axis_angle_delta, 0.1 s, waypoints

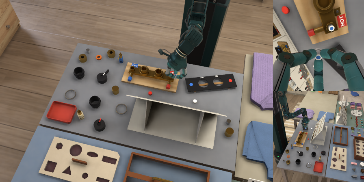R 384 10 127, 0 1 -100, -78 63 1, 10, tips 0 -13 151, 11 7 152, -12 7 152. Base. Camera 1197 226 1321, -46 -25 -85, -43 90 -3

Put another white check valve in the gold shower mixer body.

position: -0.3 -5.4 -0.8; rotation: -0.11 -0.01 -0.99 6.5; gripper: 0.0; thumb: 0.0 0.7 -0.3; index: -0.9 -0.6 -0.6; middle: 0.8 -0.6 -0.5
